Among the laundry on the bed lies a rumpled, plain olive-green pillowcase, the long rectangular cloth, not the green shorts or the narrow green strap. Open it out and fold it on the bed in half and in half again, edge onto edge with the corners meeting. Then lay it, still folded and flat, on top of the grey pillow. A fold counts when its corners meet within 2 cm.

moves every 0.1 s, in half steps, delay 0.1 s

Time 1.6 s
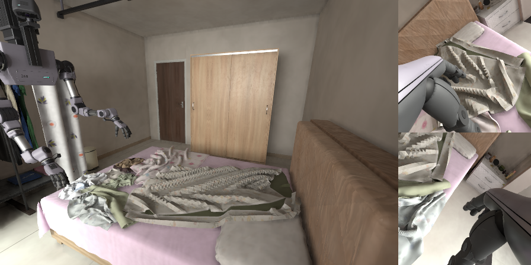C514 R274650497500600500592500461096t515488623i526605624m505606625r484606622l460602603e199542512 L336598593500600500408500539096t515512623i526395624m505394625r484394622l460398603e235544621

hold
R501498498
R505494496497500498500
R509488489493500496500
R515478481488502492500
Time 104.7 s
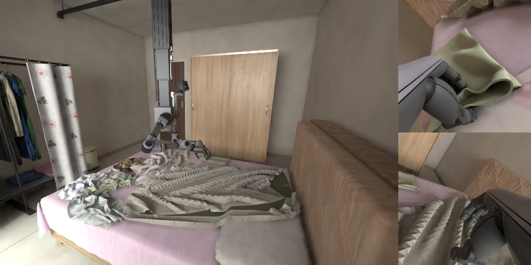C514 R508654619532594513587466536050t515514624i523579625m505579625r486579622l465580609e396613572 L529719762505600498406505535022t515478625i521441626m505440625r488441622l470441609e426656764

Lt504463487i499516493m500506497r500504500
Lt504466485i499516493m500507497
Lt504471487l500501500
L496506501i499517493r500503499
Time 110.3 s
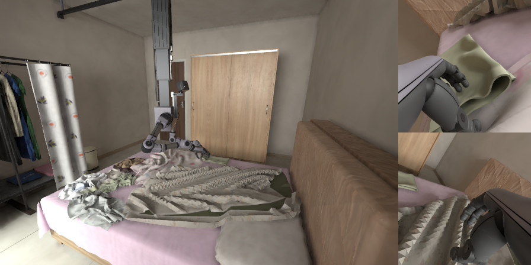C514 R508654619532594513587466536050t515514624i523579625m505579625r486579622l465580609e396613572 L524718764514599495407515535060t515494623i524419625m505419625r486419622l465419610e417655769

Lt499501501
Lt499500501
Lt499499501
Lt499499500
L498500501t499500500i500501500m500501500r500501500
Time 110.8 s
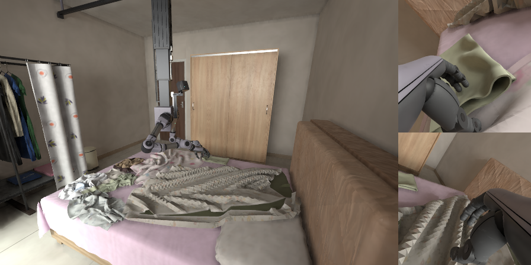C514 R508654619532594513587466536050t515514624i523579625m505579625r486579622l465580609e396613572 L524718764514599495407515535059t515492624i524419625m505419625r486419622l465419610e417655769

L497484502500500500500t500496500l500501500
L496466505t500495500i500502500r500503500l501503500
L497452512t501485499i499507500m500504500r501506500l501506500
L496448521500500500500t500498500i500502500m500502500r500502500l500501500
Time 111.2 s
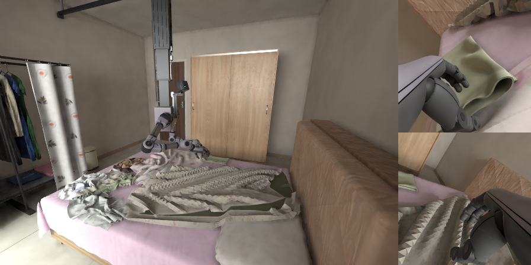C514 R508654619532594513587466536050t515514624i523579625m505579625r486579622l465580609e396613572 L523713765514599495407515534053t515488624i523421625m505420625r486421622l465421610e416655770

L493452530t499500500m500500501l500499500
L489458538t499502500m500501500r500499500l500499500
L488462541m500501500
L490466537t500499500
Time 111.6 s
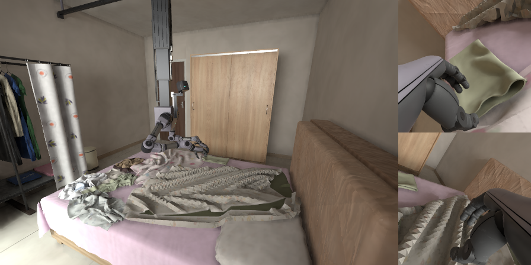C514 R508654619532594513587466536050t515514624i523579625m505579625r486579622l465580609e396613572 L521703772514599495407515534047t515484624i523422625m505422625r486422622l465422610e413653779

L495478524
hold
hold
L500500497
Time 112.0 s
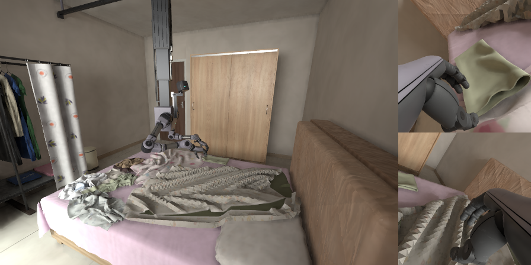C514 R508654619531594513587466536050t515514624i523579625m505579625r486579622l465580609e396613572 L520700776514599495407515534046t515484624i523422625m505422625r486422622l465422610e411649787

L500500503501500502500t500499500i500501500m500501500r500502500
R504506505497492500500 L496510515502500503500i500500501m500501500r500503500l501503500
R507514510493484500500 L490520527503500508500t501493500i500503500m500502500r500505500l501505500
R510516513490478500500 L485528536503500510500t500499500i500501500m500501500r500502500l500499500
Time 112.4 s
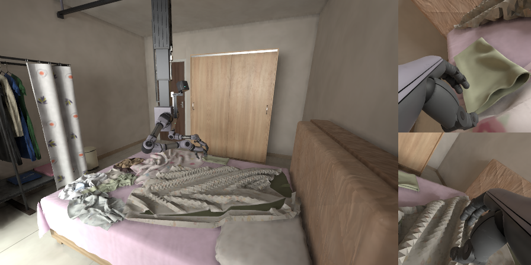C514 R508655620531594513584467542050t515514624i523579625m505579625r486579622l465580609e397617574 L519702778511599496407512535043t515482624i523423626m505424625r487425622l466425610e411649789

R508516514492478499500 L484530539504500512500t500498500i500504500m500504500r500504500l500501500
R507516512493478500500 L485530534506500511500t500497500i500505500m500505500r500505500l501503500
R506518511491478502500 L486532531506500511500t500496500i500505500m500505500r501506500
R508516511490478500500 L488532527503500508500t500496500i499506500m500505500l501503500
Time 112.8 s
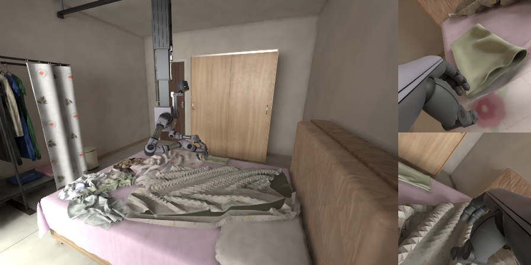C514 R510658622529595512577469556050t515514624i523579625m505579625r486579622l465580609e400623578 L516708785504600499406504535036t515478624i523428626m505428625r487430622l466427610e412647793

R510516513492478499500 L490532523502500506500t500496500i500505500m500505500l501504500
R508516514493478500500 L492532513l501504500
R507516512491480502500 L495532504501502502500t500496499i500503499
R508516511490480500500 L497530500t501489497i499507498m500503499r501506500l502507500
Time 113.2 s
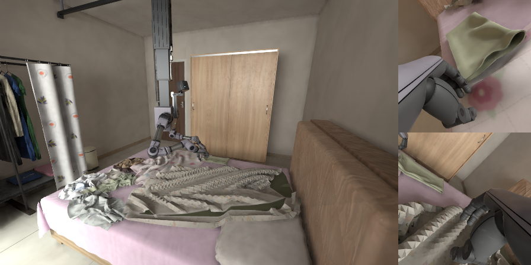C514 R512662625527596510566474571050t515514624i523579625m505579625r486579622l465580609e405633585 L514715789500600500406500535025t515474624i522434625m505434625r487433622l467431610e414647793

R510516513492478499500 L497526502t500499500i500500501m500501500r500501500l500501500
R508516514493478500500 L490516507t500499500i500500501m500501500r500502499l500502500
R508516514491478502500 L483506510t499505502i500497501m500499501r500497499l499497500
R508516514491478502500 L479500516i500498500m500499500r500498500
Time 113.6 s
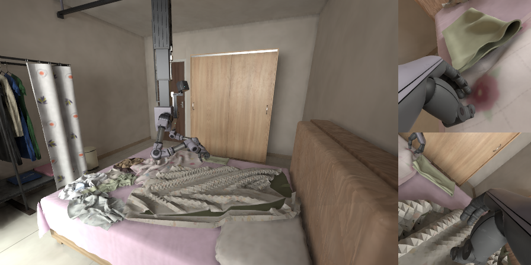C514 R514666628526596508553479582050t515514624i523579625m505579625r486579622l465580609e411640593 L512719790500600501407500536021t515470624i522435626m505434625r488435621l468434610e413647793

R506516515493478500500 L476500518i500498500m500499500
R505518514492480499500 L478502517t500502501
R507516512490480500500 L478504514t500502500i500500499
R508516514491480502500 L479502516
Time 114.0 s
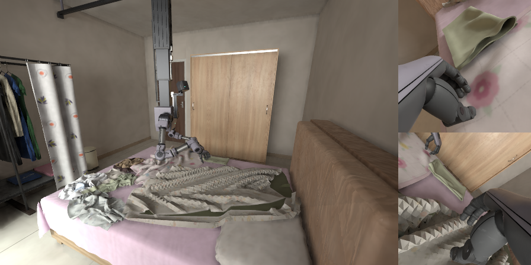C514 R515669631526596506541483590050t515514624i523579625m505579625r486579622l465580609e416644599 L508719793500600501407500536025t515473625i522432626m505433625r487433622l468432610e410645796

R506516515493478500500 L479500518
R505518514492478499500 L484484512i500502500
R505520514490478500500 L491462504t499502500i500501500m500499500r500499500
R507518512490480500500 L499438496499498498500
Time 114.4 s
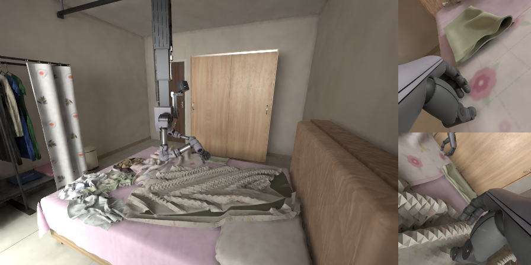C514 R516673634525597504525489596050t515514624i523579625m505579625r486579622l465580609e423649607 L504716796500600501407499536026t515474624i522433625m505433625r487433622l468432610e407642801

R510516513490480500500 L501422492499498496500t500501500i500498500m500498500r500498500l500498500
R510518513491478502500 L501416484497498492500t500502500i500497500m500497500r500497500l499497500
R508518514491478502500 L500416477494498489500t500501500m500499500r500498500l500498500
R507516512492480499500 L502420476494498489500t500504500i500496500m500496500r500496500l499496500
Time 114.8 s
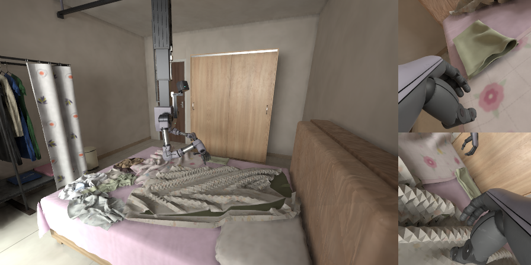C514 R518677637524597502508497600050t515514624i523579625m505579625r486579622l465580609e431652618 L505698793505600499406505534031t515476624i522431625m505430625r487430622l467430610e401631812

R508516511492480499500 L501418474496496488500t500501500i500499500m500499500r500499500l500499500
R507516512490478500500 L501418474496496488500t500504500i500496500m500496500r500496500l499496500
R505516514490478500500 L501416474495496486500t500501500i500499500m500499500r500499500l500499500
R506508511 L502426479494498489500t500504500i500496500m500496500r500496500l499496500
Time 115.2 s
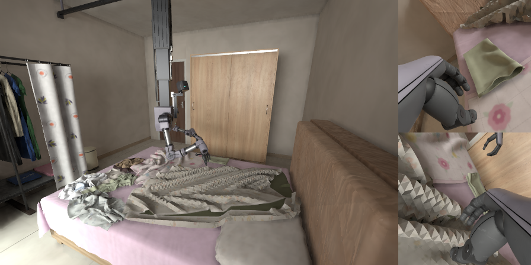C514 R519680639525597499493502600050t515514624i523579625m505579625r486579622l465580609e436653624 L505682788513599497406513531036t515479624i523427625m505427625r487427622l466427610e400622820

R501504504498496501500 L500440480496498491500t500505500i500496500m500496500r500496500l499496500
R499500498 L501464484m500496500
Lr500498500
hold
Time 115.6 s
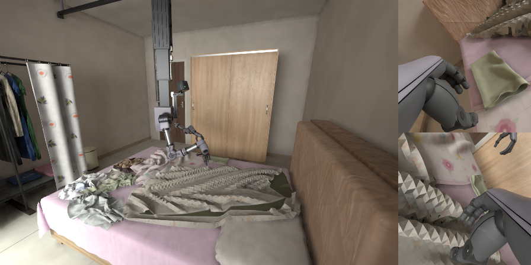C514 R520681640524597499489504599050t515514624i523579625m505579625r486579622l465580609e438653628 L505671784518598495406519530046t514484624i523423625m505423625r487423622l466422610e403608830

L500500500
R501500502
B502498504
B505494512
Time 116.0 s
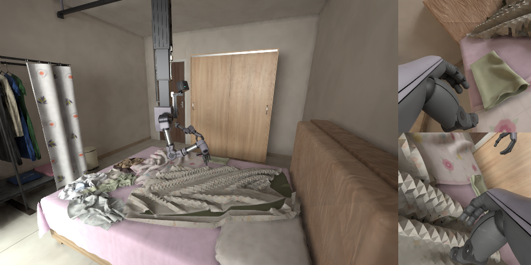C514 R520681640525597499489504599050t515514624i523579625m505579625r486579622l465580609e438653628 L505671784518598495406519530046t514484624i523423625m505423625r487423622l466422610e403608830

B509489521
B513485530
B516481539
B520476547
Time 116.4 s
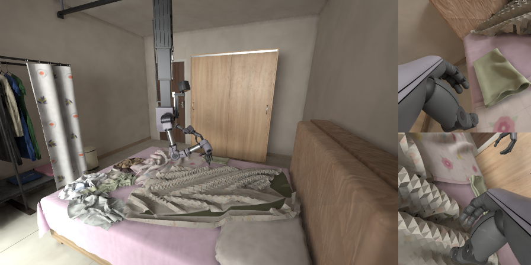C514 R528681642524597501482504598050t515514624i523579625m505579625r486579622l465580609e445653625 L503671785519598496405519523046t514484624i523423625m505423625r487423622l466422610e399608825

B523473554
B527470561
B530467568
B532465571
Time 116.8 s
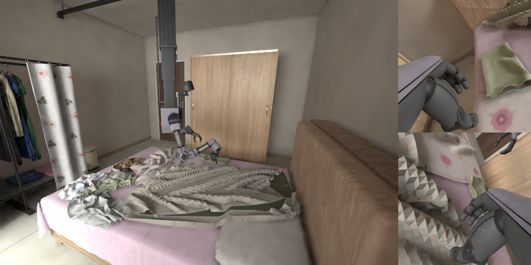C514 R546681651524597505466504594050t515514624i523579625m505579625r486579622l465580609e466653620 L497671787519598499402519506046t514484624i523423625m505423625r487423622l466422610e389608810

L501500502 B534463576
B535462579
B536461581
B537460583
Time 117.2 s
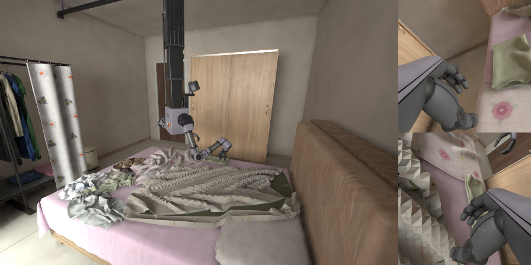C514 R568681666522597510446504584050t515514624i523579625m505579625r486579622l465580609e497653618 L490671788519598503403519484046t514484624i523423625m505423625r487423622l466422610e379608786

B537460584
B536460582
B536461580
B534463576
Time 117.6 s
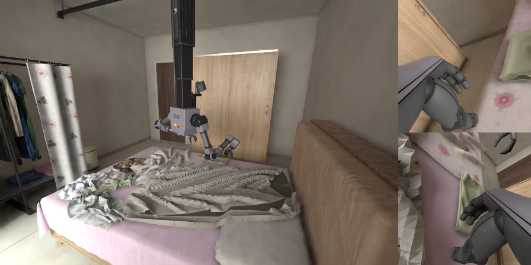C514 R588681688519597515427504568050t515514624i523579625m505579625r486579622l465580609e530653624 L482671788517598508410519461046t514484624i523423625m505423625r487423622l466422610e375608758

B532465572
B530467568
B526471561
B523473554
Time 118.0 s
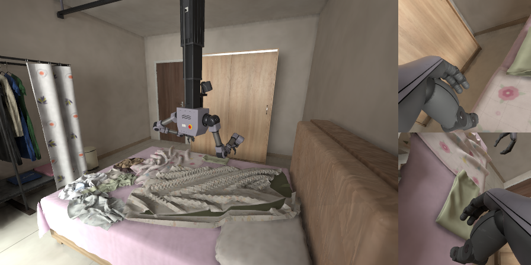C514 R600681711516597519414504551050t515514624i523579625m505579625r486579622l465580609e558653637 L475671785515598511420519443046t514484624i523423625m505423625r487423622l466422610e377608733

B520477547
B517481538
B513485531
B509489521
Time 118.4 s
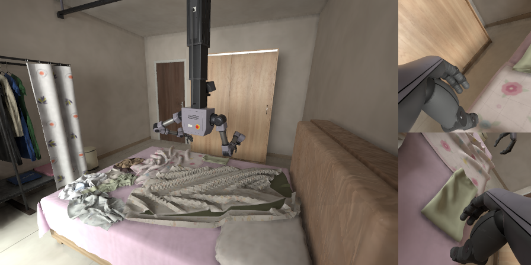C514 R605681726513597521408504539050t515514624i523579625m505579625r486579622l465580609e574653648 L471671783514598513429519432046t514484624i523423625m505423625r487423622l466422610e381608717

B505494512
hold
hold
hold
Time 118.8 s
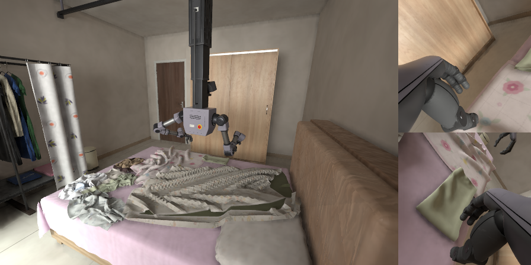C514 R605681730512597521407504536050t515514624i523579625m505579625r486579622l465580609e578653652 L470671783513598514431519430046t514484624i523423625m505423625r487423622l466422610e383608713

hold
hold
hold
hold
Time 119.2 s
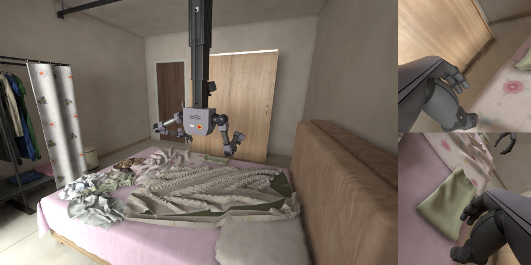C514 R605681730512597521407504536050t515514624i523579625m505579625r486579622l465580609e578653651 L470671783513598514431519430046t514484624i523423625m505423625r487423622l466422610e383608713

R489522508496500505500i500501500m500501500r500501500l500501500
R479544516491500509500t500499500i500502500m500502500l500502500
R467558522488500514500r500501500
R462566524488500516500t500499500r500501500
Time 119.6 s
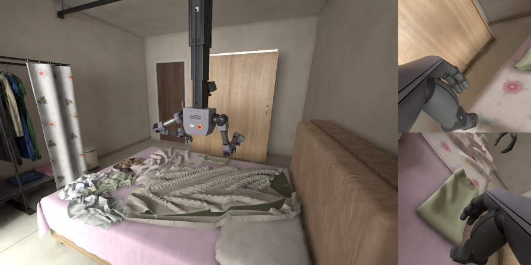C514 R602688732508598517407501536052t515514624i524580625m505580625r486580622l465581609e576653655 L470671783513598514431519430046t514484624i523423625m505423625r487423622l466422610e383608713

R461568525486502515500t500498500i500501500m500501500r500502500l500501500
R461566525487502514500i500501500m500501500l500501500
R466564524488500514500i500501500m500501500l500501500
R476560517489500513500i500501500
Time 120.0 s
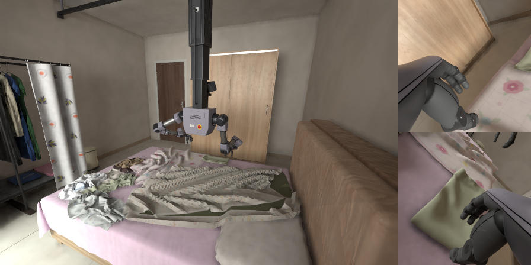C514 R592704737494600506407492537055t515512624i524581625m505582625r486582622l465582609e571652666 L470671783513598514431519430046t514484624i523423625m505423625r487423622l466422610e383608713

R486552511
R491546505
R495542502
R498534499
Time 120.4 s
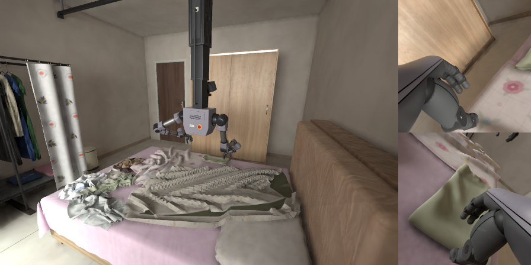C514 R590714739491600503408491537055t515512624i524582625m505582625r486582622l465582609e571651669 L470671783513598514431519430046t514484624i523423625m505423625r487423622l466422610e383608713

R500530500
R501528498
R500518500
R501506498
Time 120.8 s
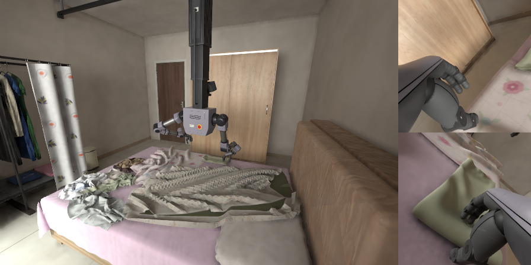C514 R590720739492600503408491537055t515512624i524582625m505582625r486582622l465582609e571650671 L470671783513598514431519430046t514484624i523423625m505423625r487423622l466422610e383608713

R504504497t500499500
R506504496
R510502494
R512502493
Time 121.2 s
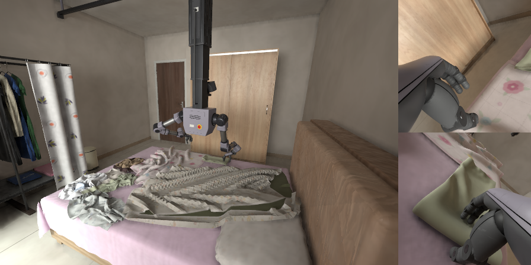C514 R590720739492600503408491537053t515514624i524582625m505582625r486582622l465582609e572650671 L470671783513598514431519430046t514484624i523423625m505423625r487423622l466422610e383608713

R510502494t499496500
R506502496
Rt499496500
Rt500496500
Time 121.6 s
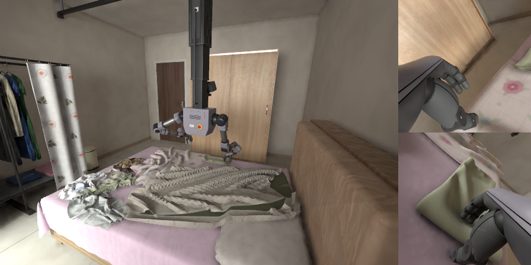C514 R592720738492600504408491537055t515513624i524582625m505582625r486582622l465582609e573650671 L470671783513598514431519430046t514484624i523423625m505423625r487423622l466422610e383608713

Rt500496501
Rt500496501
hold
R499506497499500502500t499495500
R496510500500500504500t499499500i500498500m500498500r500498500l500498500
R493510501502500505500t499503500i500495500m500496500r500496500l501496500
R489512499502500505500t499507500i500497500m500499500r500495500l501495500
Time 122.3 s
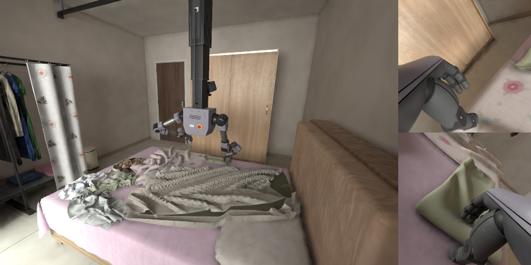C514 R592720738491600503408491537056t516511625i524582625m505582625r486582622l465582609e573650671 L470671783513598514431519430046t514484624i523423625m505423625r487423622l466422610e383608713

R487512500503500508500t500519497i499492499m500496499r500496500l501496500
R483510503502500510500t500523496i499491499m500495499r500497500l501497500
R479512503504498511500t501532493i499487498m500492499r500497500l501497500
R480508504505500512500t502523494i499487498m500491499r501494500l501495500
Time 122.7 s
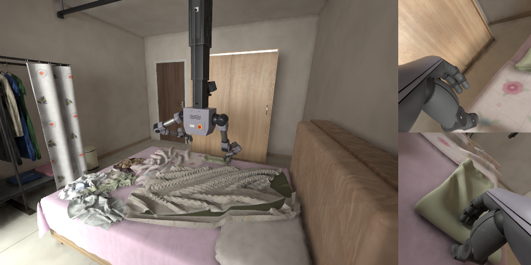C514 R591720739489599504408488537036t516524623i523573625m505577624r487576622l466576609e574650671 L470671783513598514431519430046t514484624i523423625m505423625r487423622l466422610e383608713

R488502501504500511500t502520493i499486497m500490499r501492500l502493500
R493502501503500508500t501514495i499488497m500491499r501492500l502492500
R492500503t501511496i499489497m500492499r501492500l502493500
R489498504t501512496i499489497m500493499r501494500l501494500
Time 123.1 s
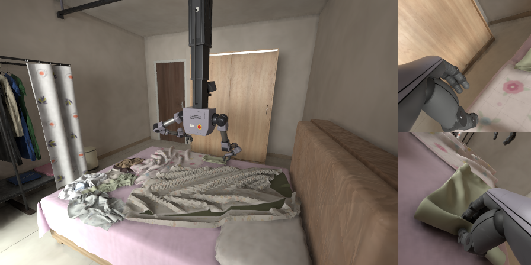C514 R588721739482598507409481537003t517545618i522561623m505565623r487568622l467569609e575649672 L470671783513598514431519430046t514484624i523423625m505423625r487423622l466422610e383608713

R490500502t501513495i499487497m500493499r500495500l501495500
R493500501t501514494i499486496m500493499r500496500l501496500
Rt502516493i499485495m500492498r500496500l501496500
Rt502517492i499484494m500492497r500496500l501497500
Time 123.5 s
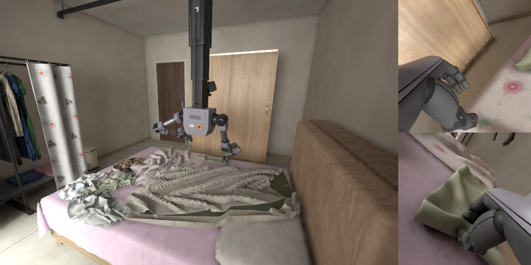C514 R586720740482598507409480537001t517545619i522561624m505562624r488561622l469562609e574649672 L470671783513598514431519430046t514484624i523423625m505423625r487423622l466422610e383608713

Rm500492497r500497500l501497500
Rt502518491i499483494m500491497r500497500
hold
Ri499482494l500499500
Rt502519491m500491497
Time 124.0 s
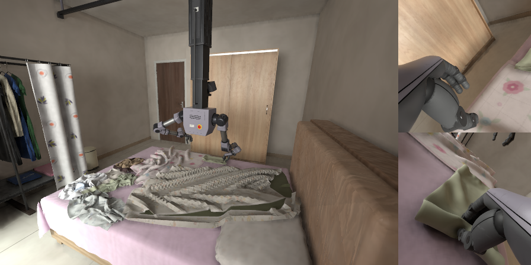C514 R586720740481598507409480537001t517545620i522561625m505561625r488556622l470557609e574649672 L470671783513598514431519430046t514484624i523423625m505423625r487423622l466422610e383608713

R498500499r500499500l500499500
R500498500t502520490i499482492m500490496r500498500l500499500
R497492501t502521490i498481493l500498500
R495482502
R493474501m500490496
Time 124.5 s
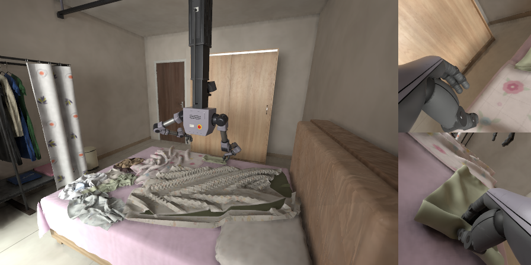C514 R586719740481598507409480537001t517545620i522561626m505560625r489555622l470556609e573650672 L470671783513598514431519430046t514484624i523423625m505423625r487423622l466422610e383608713

R493472501t502521489i498480492m500489496r500498499l500499500
R494468504
R494466504t502522489
R494466504i498479492m500489495r500499500l500499500
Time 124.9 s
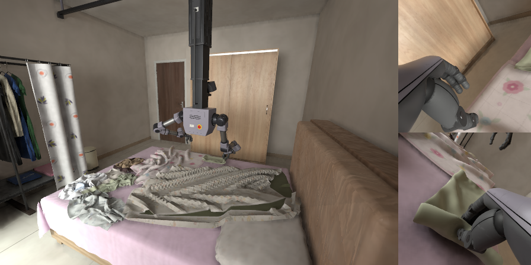C514 R585713740482598507409480537001t517545621i522561626m505560626r489554622l470554609e571651670 L470671783513598514431519430046t514484624i523423625m505423625r487423622l466422610e383608713

R493468501
R496474500r500499500
Rt502523488i498479491m500488495r500498500
hold
